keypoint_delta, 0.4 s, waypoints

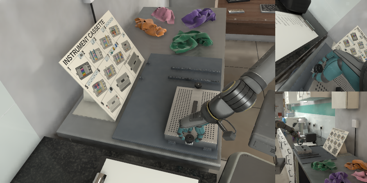R 100 578 406, 0 100 0, -96 0 29, 19, tips 13 17 104, 14 59 106, 5 38 59. Base. Camera 642, -7 67 74, 99 11 0

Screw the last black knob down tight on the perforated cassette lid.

R500500500486500505514500496t488511499i512489499m500500499 B500500500
